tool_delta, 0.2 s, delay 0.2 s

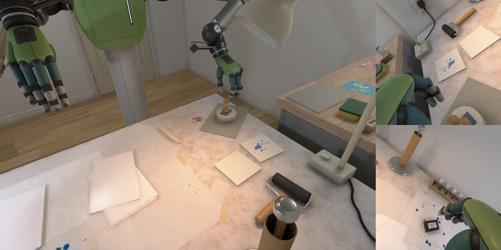R -298 207 431, 0 100 0, 50 0 -87, 96, tips 15 -12 123, 21 106 124, 4 106 125, -13 107 122, -28 104 102. L 123 410 759, 0 100 -1, -60 0 80, 48, tips 15 -15 124, 24 -78 125, 6 -78 125, -10 -40 62, -22 -40 56. Camera 539, -4 59 80, 100 7 0

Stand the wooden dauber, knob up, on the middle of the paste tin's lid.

R500500500 L471492439500500500504t500502500i500497500m500498500r500500503l500500503
